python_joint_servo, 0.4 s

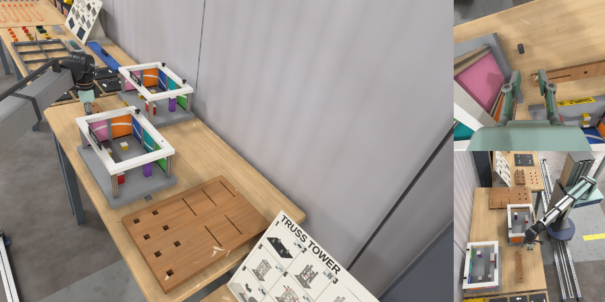R joints 60 94 169 169 0 -94 -128, 447 -689 81, 0 0 -100, 92 -38 0, 34. Torso joints 604. Base. Camera -575 -185 805, 44 -66 -61, -75 -64 15
arm.servo_j([1.047, 1.647, 0.169, 0.169, -0.005, -1.646, -2.226])
arm.gripper.move(0.034)
torso.move(0.604)
base.move(0.000, 0.000, 0.000)

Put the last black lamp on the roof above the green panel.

arm.servo_j([1.030, 1.592, 0.151, 0.150, 0.004, -1.594, -2.368])
